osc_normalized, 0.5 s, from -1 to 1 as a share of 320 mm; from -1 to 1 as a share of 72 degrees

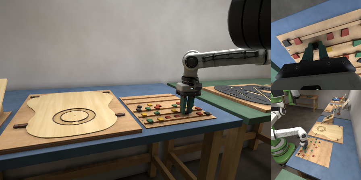R 709 -203 14, 0 0 -100, 18 98 0, 22. Base. Camera 167 315 295, 87 -42 -27, -43 -90 4

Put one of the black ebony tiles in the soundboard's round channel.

[0.020, 0.143, 0.087, -0.002, 0.001, 0.108, 0.75, 0.000, 0.000, 0.000]
